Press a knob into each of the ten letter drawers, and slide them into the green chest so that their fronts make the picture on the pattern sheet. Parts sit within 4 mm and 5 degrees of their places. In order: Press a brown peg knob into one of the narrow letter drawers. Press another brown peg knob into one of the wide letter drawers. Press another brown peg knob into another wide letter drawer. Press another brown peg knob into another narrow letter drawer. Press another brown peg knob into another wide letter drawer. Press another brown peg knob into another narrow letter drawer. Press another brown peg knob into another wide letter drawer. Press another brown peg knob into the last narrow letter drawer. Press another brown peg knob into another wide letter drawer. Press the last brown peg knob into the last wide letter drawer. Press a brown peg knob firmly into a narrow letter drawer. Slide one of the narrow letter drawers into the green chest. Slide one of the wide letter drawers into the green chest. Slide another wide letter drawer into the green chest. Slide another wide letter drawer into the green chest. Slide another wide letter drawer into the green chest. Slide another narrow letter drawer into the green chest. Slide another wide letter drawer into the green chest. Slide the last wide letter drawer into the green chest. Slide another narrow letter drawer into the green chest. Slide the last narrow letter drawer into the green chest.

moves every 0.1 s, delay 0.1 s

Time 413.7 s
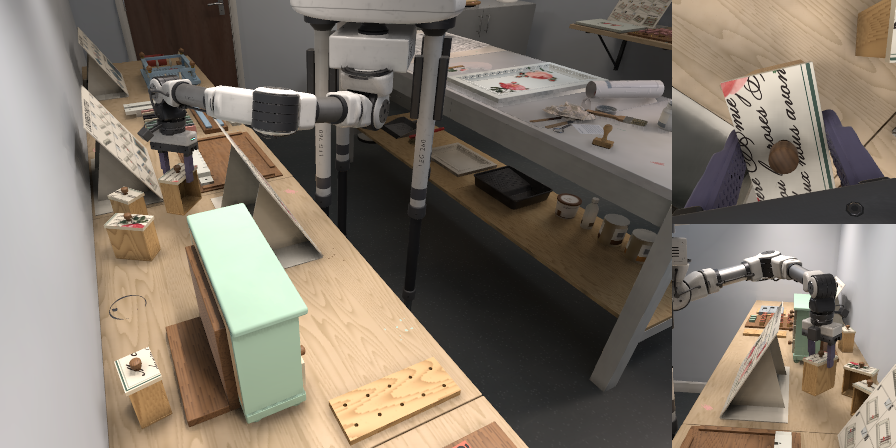C533 R399641523496599487404500529056e473577475

hold
R500499500
hold
hold
R501497500
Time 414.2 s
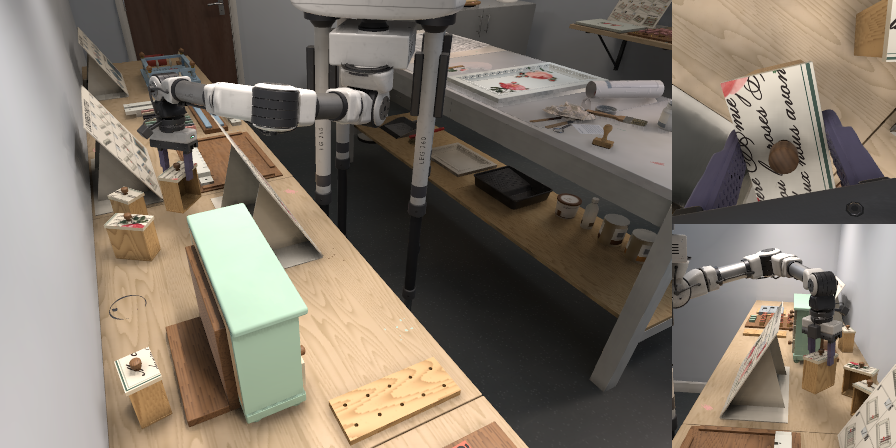C533 R399640523496599487404500529056e473575475

R501494499499501500500
R502489497499502500500
R503485494498503501500
R506481489497505501500
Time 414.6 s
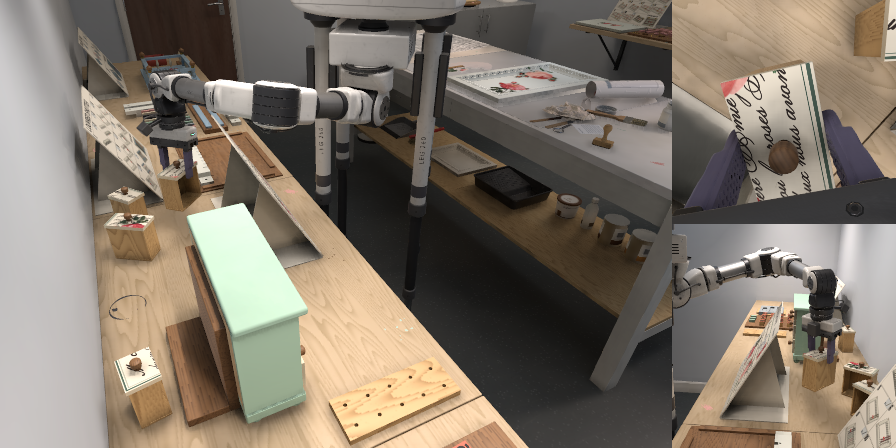C533 R400638523496599486404501530056e473573475

R508478485496507502500
R511474481495509502500
R514471476494511503500
R518468471493513503500e532494486
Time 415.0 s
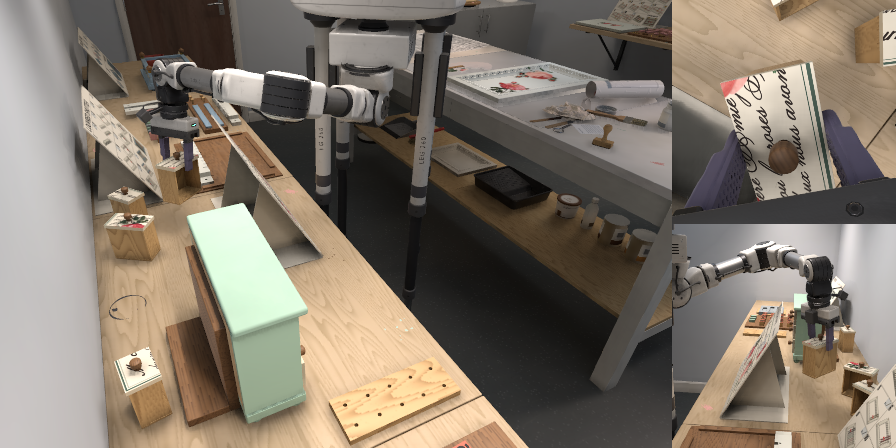C533 R403629517492598482408500539056e480568473

R522467467492515504500e536503482
R525466465491516504500
R526465465490516504500
R526467465490516504500
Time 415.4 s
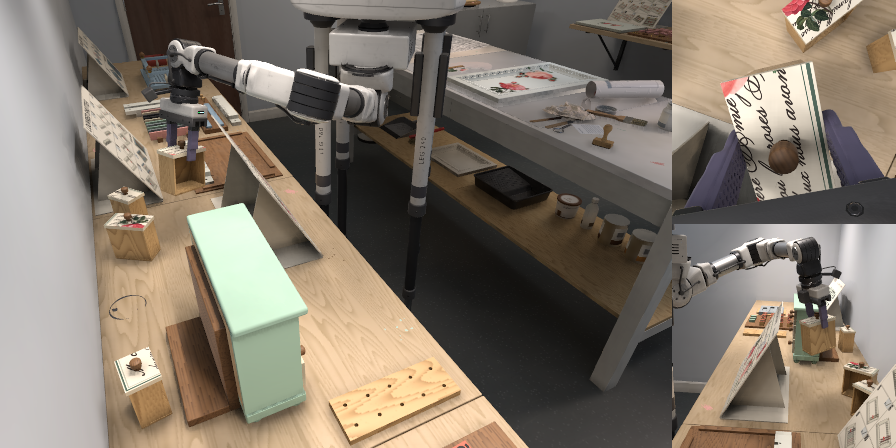C533 R411615504482595474418500557056e495566466

R527470465491517504500e552500489
R529471465491517504500
R531472467491516504500
R533473467491516504500
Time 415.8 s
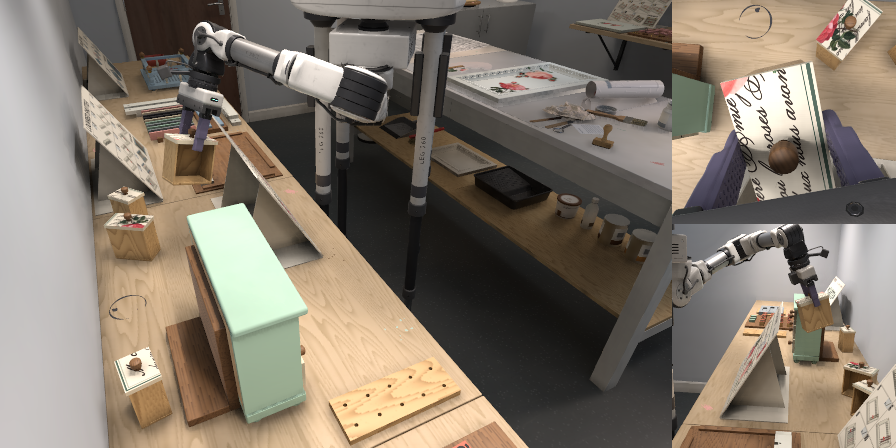C533 R422602489469589467434504575056e516565462

R535476466491517504500
R537479465491517504500e562519503
R538482466491516504500
R537484468490516503500
